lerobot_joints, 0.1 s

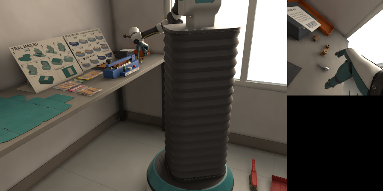R joints -11 48 77 18 -89 123, 215 -649 841, 0 0 -100, -61 -79 0, 96, tips 16 -12 123, 24 105 125, 7 106 126, -10 40 66, -21 39 60. Torso joints 459. Base. Camera 397 1229 1277, -9 -92 -38, -99 12 -5
{"j1.pos": -11.4, "j2.pos": 48.0, "j3.pos": 77.0, "j4.pos": 18.3, "j5.pos": -89.4, "j6.pos": 123.3, "grip.pos": 100, "thumb_x.pos": 15.6, "thumb_y.pos": -12.1, "thumb_z.pos": 123.1, "index_x.pos": 24.0, "index_y.pos": 105.2, "index_z.pos": 124.5, "middle_x.pos": 6.6, "middle_y.pos": 106.0, "middle_z.pos": 125.6, "ring_x.pos": -10.0, "ring_y.pos": 40.0, "ring_z.pos": 66.3, "little_x.pos": -21.2, "little_y.pos": 38.7, "little_z.pos": 59.8, "t1.pos": 458.8, "forward.pos": 0.0, "left.pos": 0.0, "turn_left.pos": 0.0}

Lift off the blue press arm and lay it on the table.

{"j1.pos": -13.1, "j2.pos": 50.1, "j3.pos": 79.6, "j4.pos": 20.5, "j5.pos": -90.6, "j6.pos": 124.5, "grip.pos": 100, "thumb_x.pos": 15.5, "thumb_y.pos": -12.2, "thumb_z.pos": 123.1, "index_x.pos": 24.2, "index_y.pos": 105.7, "index_z.pos": 124.5, "middle_x.pos": 6.8, "middle_y.pos": 106.7, "middle_z.pos": 125.5, "ring_x.pos": -10.0, "ring_y.pos": 40.1, "ring_z.pos": 66.3, "little_x.pos": -20.9, "little_y.pos": 38.7, "little_z.pos": 59.8, "t1.pos": 458.8, "forward.pos": 0.0, "left.pos": 0.1, "turn_left.pos": 0.0}
